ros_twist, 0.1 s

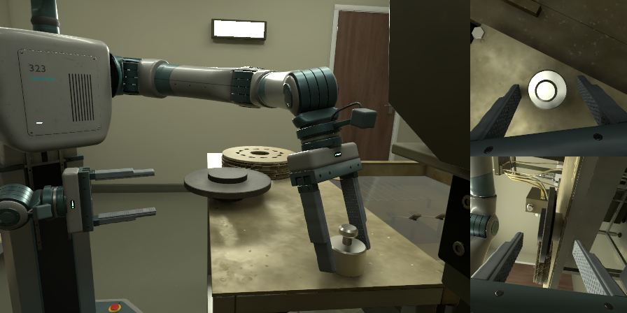R 427 40 37, 47 88 0, 0 0 -100, 81. L 851 103 24, 34 -6 -94, -17 -98 0, 92. Camera 988 -345 272, -62 76 -22, 77 64 2

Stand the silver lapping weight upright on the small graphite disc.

right_twist: {linear: {x: 0.000, y: 0.000, z: 0.000}, angular: {x: 0.00, y: 0.00, z: 0.00}}
right_gripper: {position: 0.081}
left_twist: {linear: {x: -0.006, y: -0.001, z: -0.007}, angular: {x: 0.00, y: 0.00, z: 0.00}}
left_gripper: {position: 0.052}
